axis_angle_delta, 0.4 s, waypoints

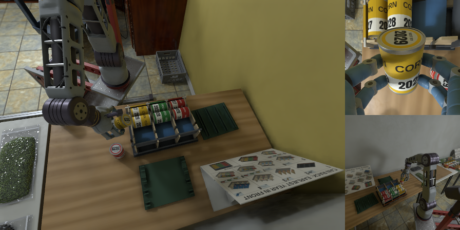R 551 -340 950, 15 35 -93, 62 -76 -19, 47, tips 18 -32 146, 18 31 146, -18 30 146, -18 -31 146. Base. Camera 791 -529 1561, -6 47 -88, 93 34 12

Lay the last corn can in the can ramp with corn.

position: 5.0 2.1 0.9; rotation: -0.40 0.90 0.16 17.7; gripper: 3.2; thumb: 0.0 2.3 -0.7; index: 0.0 -3.4 -1.3; middle: 0.0 -3.3 -1.3; ring: 0.0 3.3 -1.2
base: 0.0 0.0 0.0
